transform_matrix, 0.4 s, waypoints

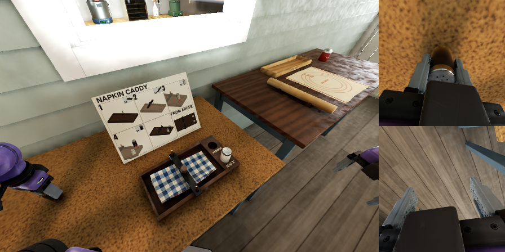R 401 -450 141, 0 1 -100, 91 41 1, 94. L 242 524 54, 0 0 -100, 5 -100 0, 40. Base. Camera 131 14 573, 70 12 -70, 17 -99 0
right matrix: -0.415 0.910 0.003 0.401 0.910 0.415 0.005 -0.450 0.004 0.005 -1.000 0.141; gripper: 0.094
left matrix: 0.999 0.047 0.002 0.242 0.047 -0.999 0.000 0.524 0.002 0.000 -1.000 0.054; gripper: 0.040
base: 0.000 0.000 0.000

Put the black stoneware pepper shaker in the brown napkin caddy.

right matrix: -0.415 0.910 0.003 0.401 0.910 0.414 0.006 -0.450 0.004 0.006 -1.000 0.141
left matrix: 0.999 0.047 0.001 0.296 0.047 -0.999 0.000 0.429 0.001 0.000 -1.000 0.096; gripper: 0.000
